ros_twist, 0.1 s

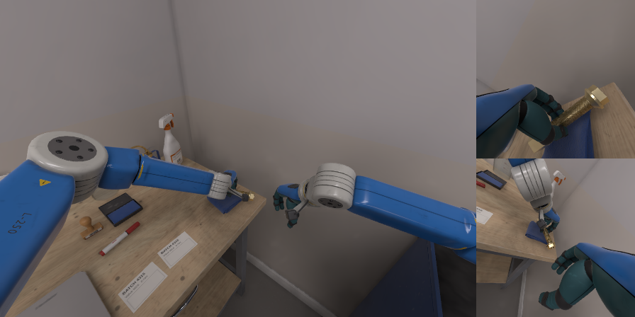R 501 -161 193, -1 1 -100, 97 26 0, 50, tips 15 15 124, 21 79 125, 4 79 125. L 699 -5 112, 26 -1 -96, -94 21 -26, 17, tips 15 -29 125, 27 -60 126, 8 -62 126. Base. Head -3 33. Camera 145 -6 630, 83 -4 -55, -5 -100 0

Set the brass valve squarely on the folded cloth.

right_twist: {linear: {x: 0.000, y: 0.000, z: 0.000}, angular: {x: 0.00, y: 0.00, z: 0.00}}
right_gripper: {position: 0.050}
right_thumb: {thumb_x: 0.000, thumb_y: 0.000, thumb_z: 0.000}
right_index: {index_x: 0.000, index_y: 0.000, index_z: 0.000}
right_middle: {middle_x: 0.000, middle_y: 0.000, middle_z: 0.000}
left_twist: {linear: {x: 0.019, y: -0.004, z: -0.048}, angular: {x: 0.00, y: 0.00, z: 0.00}}
left_gripper: {position: 0.002}
left_thumb: {thumb_x: 0.000, thumb_y: 0.000, thumb_z: 0.000}
left_index: {index_x: 0.000, index_y: 0.000, index_z: 0.000}
left_middle: {middle_x: 0.000, middle_y: 0.000, middle_z: 0.000}
cmd_vel: {linear: {x: 0.000, y: 0.000}, angular: {z: 0.00}}
head: {pan: 0.00, tilt: 0.00}
